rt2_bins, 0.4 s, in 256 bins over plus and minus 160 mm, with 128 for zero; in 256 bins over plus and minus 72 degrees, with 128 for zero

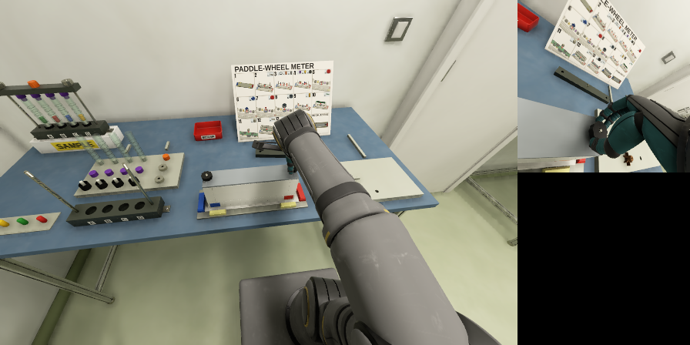R 391 7 138, -1 1 -100, 84 -54 -1, 23, tips 11 21 104, 21 56 105, 4 57 105. Base. Head -7 47. Camera 18 149 529, 68 -8 -73, -12 -99 0

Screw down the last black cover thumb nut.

0 128 128 128 128 127 46 231 128 128 128 128 128 128 128 128 128 128 128 128 128 128
